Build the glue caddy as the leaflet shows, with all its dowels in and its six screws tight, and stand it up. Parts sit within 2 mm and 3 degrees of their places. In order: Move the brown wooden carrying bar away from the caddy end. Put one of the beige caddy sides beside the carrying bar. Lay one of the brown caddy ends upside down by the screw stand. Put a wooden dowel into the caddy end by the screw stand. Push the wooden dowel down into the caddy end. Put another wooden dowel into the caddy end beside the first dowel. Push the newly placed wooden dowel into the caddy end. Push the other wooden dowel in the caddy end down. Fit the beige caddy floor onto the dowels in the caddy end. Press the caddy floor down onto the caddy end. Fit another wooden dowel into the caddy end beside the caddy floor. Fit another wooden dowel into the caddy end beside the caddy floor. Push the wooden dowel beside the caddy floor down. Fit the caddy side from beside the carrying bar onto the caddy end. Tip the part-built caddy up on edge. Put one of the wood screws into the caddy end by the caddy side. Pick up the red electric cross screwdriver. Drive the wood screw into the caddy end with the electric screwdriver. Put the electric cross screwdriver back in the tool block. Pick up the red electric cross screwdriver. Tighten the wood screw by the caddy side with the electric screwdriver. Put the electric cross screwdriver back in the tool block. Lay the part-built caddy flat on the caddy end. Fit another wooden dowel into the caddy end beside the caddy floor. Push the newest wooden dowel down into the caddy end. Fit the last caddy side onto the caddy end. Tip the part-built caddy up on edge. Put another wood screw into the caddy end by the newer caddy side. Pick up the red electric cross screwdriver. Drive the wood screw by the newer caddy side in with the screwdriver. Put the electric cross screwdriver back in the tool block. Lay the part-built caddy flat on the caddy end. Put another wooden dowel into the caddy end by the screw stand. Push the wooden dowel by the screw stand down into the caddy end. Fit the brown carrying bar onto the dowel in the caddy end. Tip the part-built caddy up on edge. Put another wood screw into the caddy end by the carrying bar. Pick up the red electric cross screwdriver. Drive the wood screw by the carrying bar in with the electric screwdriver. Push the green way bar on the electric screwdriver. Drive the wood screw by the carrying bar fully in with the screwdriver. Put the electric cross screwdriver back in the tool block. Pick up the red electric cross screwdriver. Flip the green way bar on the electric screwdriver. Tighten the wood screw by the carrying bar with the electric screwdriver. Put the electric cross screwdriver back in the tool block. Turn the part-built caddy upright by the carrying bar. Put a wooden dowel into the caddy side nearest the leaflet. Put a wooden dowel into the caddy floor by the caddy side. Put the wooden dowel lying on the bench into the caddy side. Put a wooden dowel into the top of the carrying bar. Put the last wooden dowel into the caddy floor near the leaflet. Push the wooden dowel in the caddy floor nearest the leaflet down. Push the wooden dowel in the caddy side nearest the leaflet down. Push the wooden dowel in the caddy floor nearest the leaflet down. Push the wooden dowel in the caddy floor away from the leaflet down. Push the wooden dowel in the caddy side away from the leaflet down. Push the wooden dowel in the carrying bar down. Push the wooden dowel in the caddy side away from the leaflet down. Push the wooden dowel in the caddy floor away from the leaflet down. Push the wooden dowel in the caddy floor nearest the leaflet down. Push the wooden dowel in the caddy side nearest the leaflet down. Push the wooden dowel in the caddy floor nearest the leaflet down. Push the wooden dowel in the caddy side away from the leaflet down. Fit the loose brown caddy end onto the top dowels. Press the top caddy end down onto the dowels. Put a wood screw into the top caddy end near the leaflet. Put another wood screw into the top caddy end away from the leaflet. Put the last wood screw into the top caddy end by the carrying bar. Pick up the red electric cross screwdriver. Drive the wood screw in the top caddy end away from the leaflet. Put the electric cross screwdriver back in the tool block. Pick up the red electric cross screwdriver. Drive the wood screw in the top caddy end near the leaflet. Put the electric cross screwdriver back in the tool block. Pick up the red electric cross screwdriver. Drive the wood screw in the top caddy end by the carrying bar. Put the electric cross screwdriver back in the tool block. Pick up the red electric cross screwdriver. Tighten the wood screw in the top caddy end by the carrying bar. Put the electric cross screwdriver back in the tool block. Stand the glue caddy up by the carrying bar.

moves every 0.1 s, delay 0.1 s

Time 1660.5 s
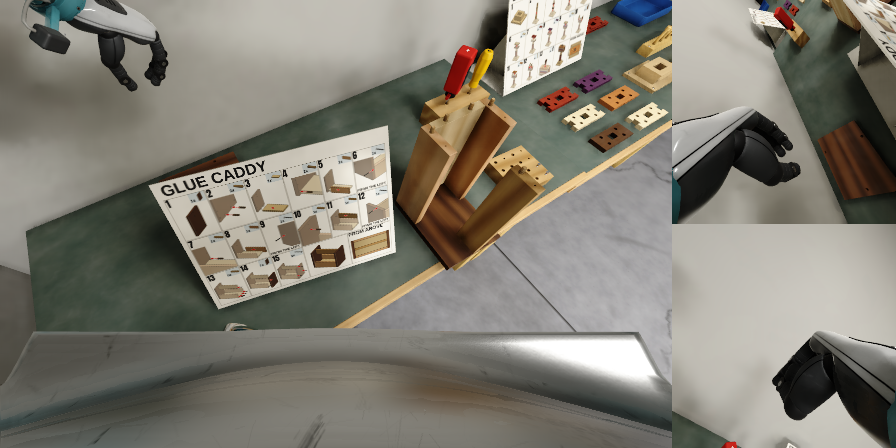C562 R575532369473577558468436570000t521544580i518546624m506544574e614564280 L420581359468595503436481426021t515471624i521435626m504435626e388559284 E500562

R500523500e503522500 L500523500e499524502
R500521501e502521502 L500521500e499523503
R500521501499500500500e503521502 L500521500e499523503
R500521500e503521502 L500522500499500500500e499523503
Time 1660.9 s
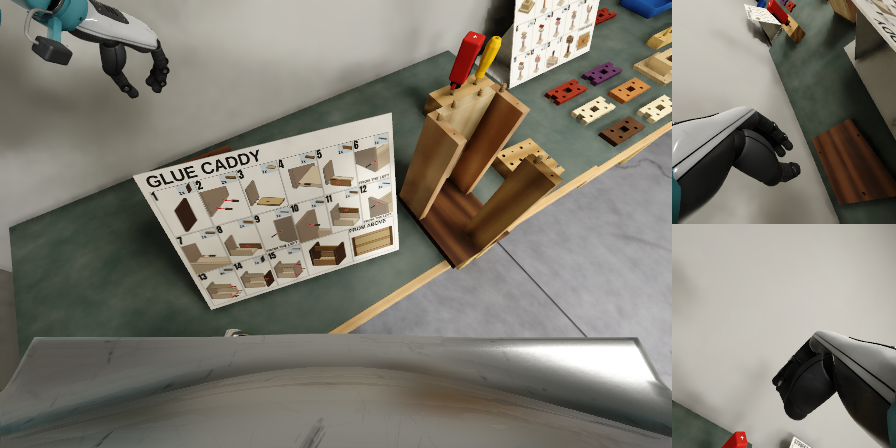C562 R581534370473577558468436569000t521544580i518546624m506544574e621566280 L426582358468595503436481425021t515471624i521435626m504435626e393563284 E500562

R500522500e503521501 L500521500e499523503
R500522500e503521500 L499520501e498523502
R500520500e503520501 L499519500e498522502
R500518500e503520502 L500520500e498522502
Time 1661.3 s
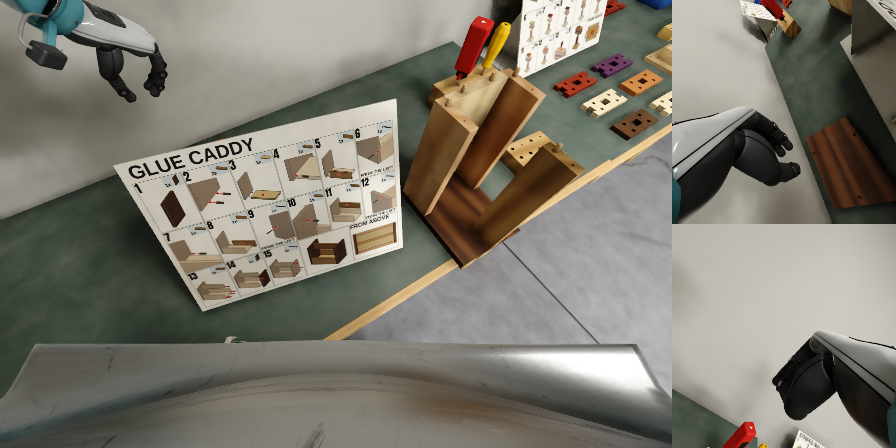C562 R575534367473577558468436570000t521544580i518546624m506544574e617565278 L420582356468595503436481426021t515471624i521435626m504435626e387563282 E500562

R500519500e504520501 L500521500e498522502
R500521500e504520501 L500520500e498522502
R500520500e504520500 L500520500e498522502
R500519500e504519501 L500518500e498521502
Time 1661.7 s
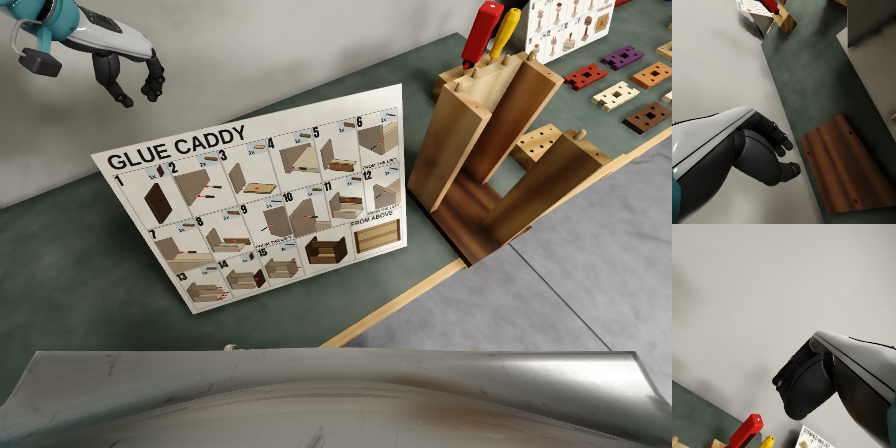C561 R574532367472577558467436570000t521544580i518546624m506544574e618564279 L419581355468595503436481425021t515471624i521435626m504435626e386563282 E500562

R500517499e504518501 L500517500e497521503
R500513499e505516503 L500513500501500500500e497520504
R500507499501500500500e504510502 L500508499e498514503
R500502499 L500502499
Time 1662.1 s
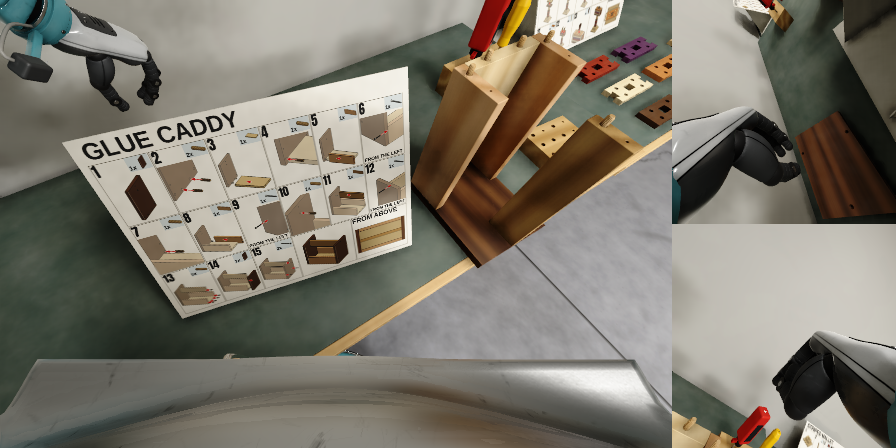C562 R575532360472577557467436570000t521544580i518546624m506544574e621562273 L420580347468595503437481425021t515471624i521435626m504435626e386563276 E500562

hold
hold
hold
hold
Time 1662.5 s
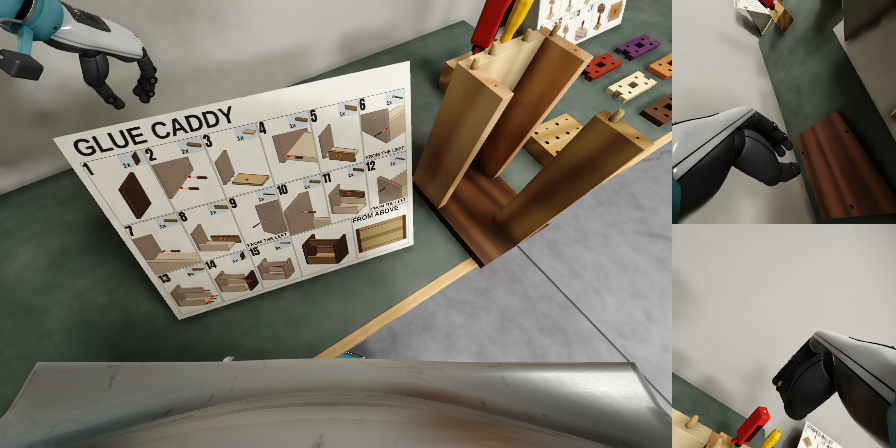C562 R575530358473576559468435569000t521544580i518546624m506544574e620561270 L420578347468595504436481426021t515471624i521435626m504435626e385561277 E500562

L501506503499502500500t500503500i500497500m500497500
L503511507499504499500t500502500i500498500m500498500
L504517512498506498500t500507500i500493500m500493500
L504521516497507498500t500502500i500498500m500498500
